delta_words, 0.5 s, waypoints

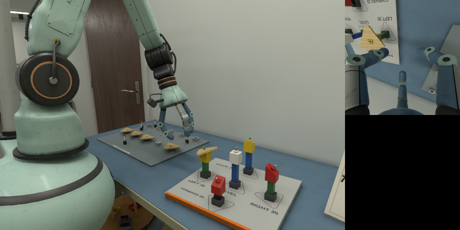R 23 221 684, 26 94 -20, -29 28 92, 62, tips 0 -39 146, 34 20 147, -34 20 147. Base. Camera 348, -1 23 97, 100 4 0

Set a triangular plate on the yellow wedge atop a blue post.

R left 110 down 21 away 161 tipaway 6 cw 2 tipleft 6 close 1t500501500i500500500m499499500
